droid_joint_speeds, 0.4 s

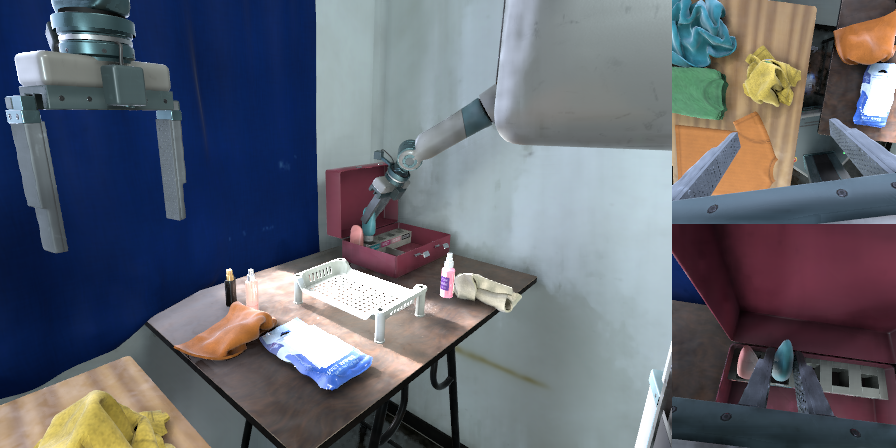R joints 38 74 -70 79 57 -27 39, 597 -695 128, 55 -15 -82, -26 -97 1, 26. L joints 77 46 -80 126 -97 96 -101, 483 199 343, 0 0 -100, 0 -100 0, 128. Torso joints 903. Base. Camera 70 454 461, 47 -84 -27, -87 -49 1

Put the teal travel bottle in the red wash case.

[-0.02, -0.04, 0.00, -0.05, -0.01, 0.03, 0.00, 0.83, 0.00, 0.00, 0.00, 0.00, 0.00, 0.00, 0.00, 0.00, 0.000, 0.000, 0.000, 0.000]
